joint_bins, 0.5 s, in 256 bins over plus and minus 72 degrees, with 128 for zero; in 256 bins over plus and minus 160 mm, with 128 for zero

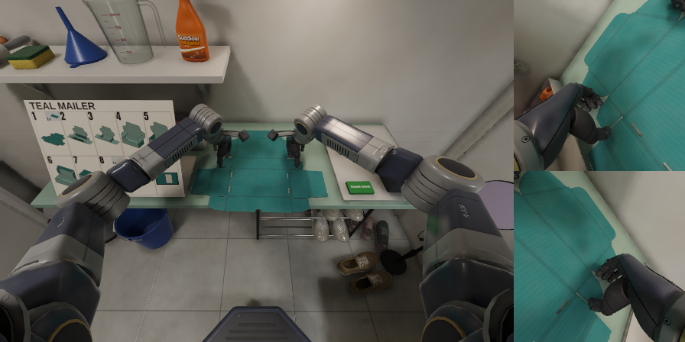R joints 24 77 -86 62 58 -66 32, 643 -140 21, -15 -13 -98, 97 15 -17, 47, tips 15 16 124, 21 78 126, 4 78 125, -12 79 122, -27 80 110. L joints 21 70 -73 61 48 -72 25, 643 126 21, -15 13 -98, -97 19 17, 46, tips 15 -16 124, 21 -77 126, 4 -78 126, -12 -78 122, -27 -81 109. Torso joints 453. Base. Head 0 49. Camera 112 0 562, 66 0 -75, 0 -100 0

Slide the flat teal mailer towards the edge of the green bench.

128 128 128 129 128 128 128 129 128 128 128 128 128 128 128 128 128 128 128 128 128 128 128 128 128 128 129 128 128 128 122 128 128 128 127 127 127 128 128 128 128 128 128 128 128 128 128 126 128 128 128 128
